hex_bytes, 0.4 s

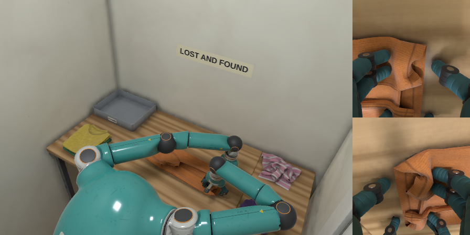R 219 1066 790, 8 97 22, -82 -6 57, 53, tips 0 -36 146, 12 34 146, -12 34 147. L 280 1067 875, -3 100 6, 81 5 -58, 52, tips 0 35 145, 12 -35 147, -12 -34 146. Base. Camera 1885, 2 63 78, 100 -4 0

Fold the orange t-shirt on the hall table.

806838806800800800EAC8009487AB80070A7D38007077D68027CD7F8800800800EC88006C17AA8008FB7CB8009067CD800800800
